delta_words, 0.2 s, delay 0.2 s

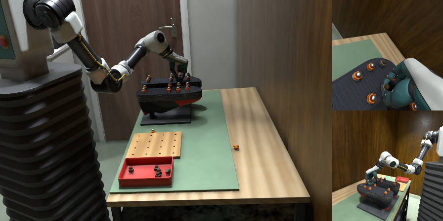R 21 474 1531, 0 100 0, 94 0 35, 3, tips 10 34 124, 18 60 125, 7 45 63, -10 43 56, -22 42 51. Base. Camera 1439, -3 38 92, 100 9 0

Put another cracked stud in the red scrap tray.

R right 1 down 1 ccw 37 close 3t505516495i500486495m500501499r500501499l500500500 B500500500
